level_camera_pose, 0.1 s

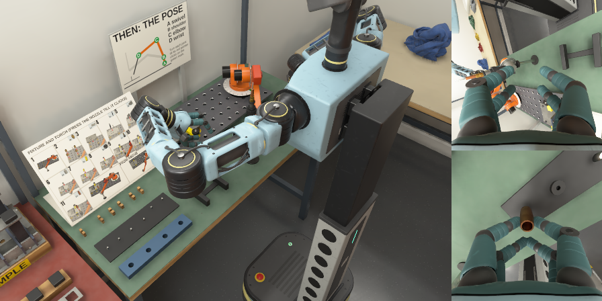R 274 1062 1314, 0 100 0, 98 0 19, 14, tips 19 -15 129, 19 16 130, -19 5 126, -19 -5 126. L -81 857 939, 69 67 28, -60 74 -31, 38, tips 18 27 131, 19 -27 131, -19 -27 131, -19 27 131. Base. Camera 1987, 0 70 71, 100 1 0
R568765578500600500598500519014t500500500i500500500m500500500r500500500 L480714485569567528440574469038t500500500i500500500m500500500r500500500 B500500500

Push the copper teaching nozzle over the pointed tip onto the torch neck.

R566751575500600500597500525000t500523488i500464478m500477484r500523484 Lr500499500
